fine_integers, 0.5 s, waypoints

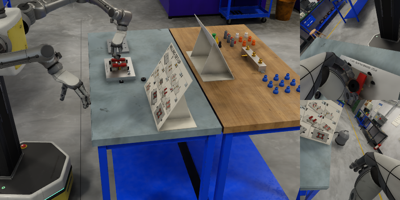R 502 -448 212, 0 1 -100, 94 -34 0, 104, tips 9 -10 133, 25 112 135, 6 113 135, -11 113 131. L 615 247 100, 7 19 -98, 36 91 20, 36, tips 14 -24 134, 26 -76 135, 6 -76 135, -11 -43 66. Base. Camera 843 -1717 1035, -1 84 -54, 100 2 0
50229,-44784,21248,-25687,-18002,-40,10370,877,-991,13309,2487,11226,13491,650,11269,13534,-1137,11309,13134,61511,24651,10042,5814,30424,3071,3557,1427,-2412,13363,2617,-7590,13505,603,-7587,13458,-1063,-4323,6643,0,0,0

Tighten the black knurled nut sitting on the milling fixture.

50228,-44793,21254,-25684,-17996,-14,10370,878,-985,13311,2491,11221,13493,655,11266,13535,-1140,11305,13136,61684,24801,10069,-10866,30067,2993,3640,1467,-2458,13363,2539,-7639,13511,703,-7687,13558,-1062,-4388,7097,-6,4,1
